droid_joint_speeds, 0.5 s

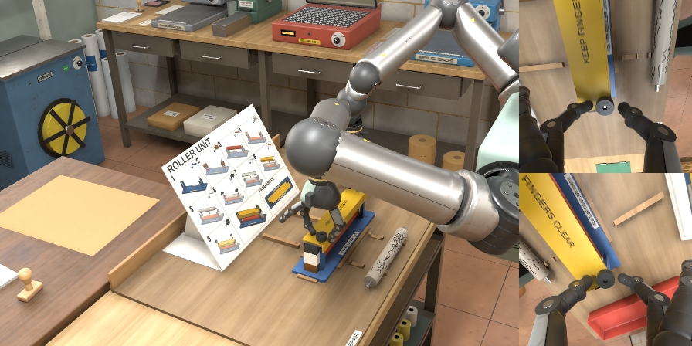R joints 131 21 -131 109 -56 28 -162, 506 -127 985, 0 0 -100, 91 -42 0, 36, tips 0 -28 145, 23 103 129, 0 26 147, -23 103 129. L joints 119 30 -112 116 -73 20 163, 467 127 986, 0 0 -100, -98 18 0, 36, tips 0 28 145, 23 -102 129, 0 -26 146, -23 -102 129. Torso joints 699. Base. Camera -54 1201 1825, 47 -73 -49, -86 -51 -5

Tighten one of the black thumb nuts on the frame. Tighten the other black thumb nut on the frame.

[0.00, 0.00, 0.00, 0.00, 0.00, 0.00, 0.00, 0.78, 0.000, 0.010, 0.001, 0.000, 0.000, 0.000, 0.000, -0.010, 0.000, 0.000, 0.000, 0.000, 0.00, 0.00, 0.00, 0.00, 0.00, 0.00, 0.00, 0.77, 0.000, -0.008, 0.000, 0.000, 0.000, 0.000, 0.000, 0.009, 0.000, 0.000, 0.000, 0.000, 0.000, 0.000, 0.000, 0.000]
